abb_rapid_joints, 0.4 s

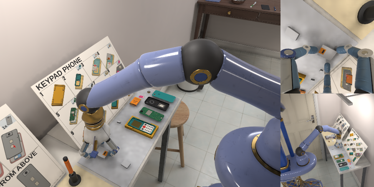R joints -27 57 -11 71 12 54 10, 600 208 822, -1 0 -100, 100 7 -1, 54, tips 0 -35 137, 31 17 136, -30 18 137. Torso joints 524. Base. Camera 264 512 1467, 37 -66 -65, -88 -48 -1
MoveAbsJ [-27.0,56.9,-10.7,70.9,11.5,53.7,10.4], vmax, fine, tool0;
g_MoveTo 54.5;
Set_thumb [0.0,-35.5,136.7];
Set_index [30.6,17.1,136.5];
Set_middle [-30.3,17.7,136.8];
Set_torso [523.9];
Set_base [0.0,0.0,0.0];

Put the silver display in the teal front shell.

MoveAbsJ [-26.9,56.8,-10.7,71.5,11.6,53.0,10.2], vmax, fine, tool0;
Set_index [30.6,17.2,137.1];
Set_middle [-30.2,17.7,136.9];
Set_base [0.0,0.2,0.0];
